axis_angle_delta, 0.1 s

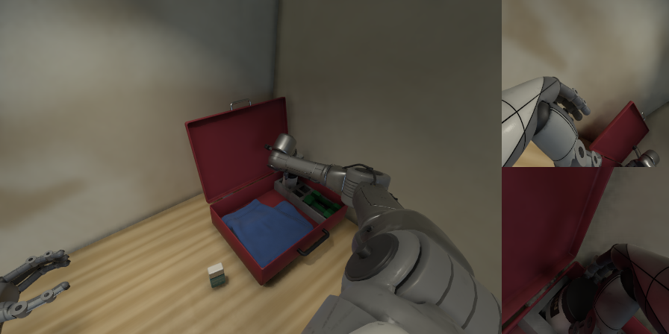R 601 -736 917, 0 -1 -100, 14 -99 1, 62, tips 12 9 133, 26 86 135, 7 88 135, -11 81 132. L 555 89 1096, -7 -100 0, -100 7 -3, 59, tips 12 -13 134, 25 -88 136, 7 -88 135, -11 -89 132. Base. Head -41 36. Camera 122 -60 1528, 61 -54 -58, -66 -75 0

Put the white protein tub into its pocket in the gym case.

right position: 0.0 0.0 -0.1; gripper: 4.7; thumb: -0.5 3.1 -0.5; index: -0.1 -1.8 -0.3; middle: 0.1 -0.9 -0.2; ring: 0.0 -0.3 -0.1
left position: 0.0 0.0 0.0; gripper: 5.9; thumb: 0.0 0.0 0.0; index: 0.0 0.0 0.0; ring: 0.0 0.0 0.0
base: 0.0 0.0 0.0
head: 0.1 0.0
